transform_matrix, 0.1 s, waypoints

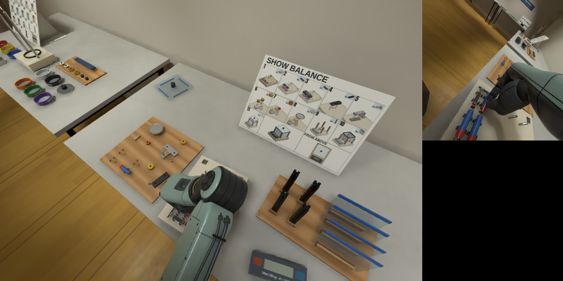R 387 290 76, 1 0 -100, -39 92 0, 0, tips 19 47 149, 23 61 150, 8 54 76, -14 52 68. Base. Camera 347 68 661, 34 50 -79, 80 -60 -3
matrix: -0.922 -0.388 0.005 0.387 -0.388 0.922 -0.001 0.290 -0.004 -0.003 -1.000 0.076; gripper: 0.000; thumb: 0.019 0.047 0.149; index: 0.023 0.061 0.150; middle: 0.008 0.054 0.076; ring: -0.014 0.052 0.068
base: 0.000 0.000 0.000

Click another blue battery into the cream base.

matrix: -0.924 -0.382 0.006 0.386 -0.382 0.924 -0.004 0.293 -0.004 -0.006 -1.000 0.079; thumb: 0.020 0.054 0.146; index: 0.024 0.054 0.148; middle: 0.008 0.053 0.076
